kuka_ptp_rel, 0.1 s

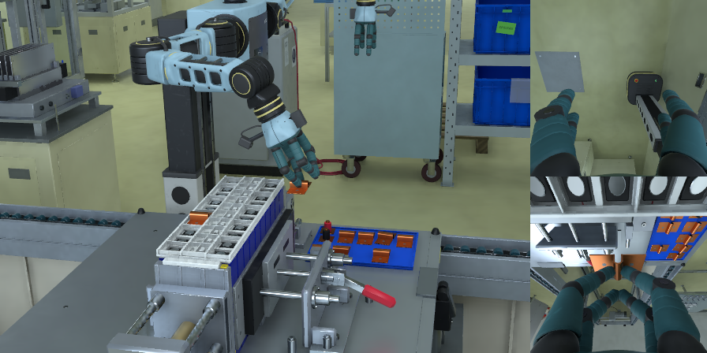R joints 91 109 -90 86 -79 64 65, 380 -650 252, 47 0 -88, 0 100 0, 6, tips 19 -12 131, 19 10 131, -19 6 130, -19 -6 130. L joints -5 108 18 121 112 -92 125, 370 342 338, 0 0 -100, 0 -100 0, 112, tips 19 66 131, 19 -66 131, -19 -66 131, -19 66 131. Torso joints 820. Base. Camera 666 -2009 734, -25 91 -33, 97 25 -3

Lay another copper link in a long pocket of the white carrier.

R: PTP_REL {A1 0.68, A2 -0.10, A3 0.18, A4 -4.47, A5 1.10, A6 1.78, A7 -4.34}
R: GRIP(0.0)
L: PTP_REL {A1 -0.10, A2 0.07, A3 0.03, A4 -0.05, A5 0.02, A6 0.07, A7 -0.03}
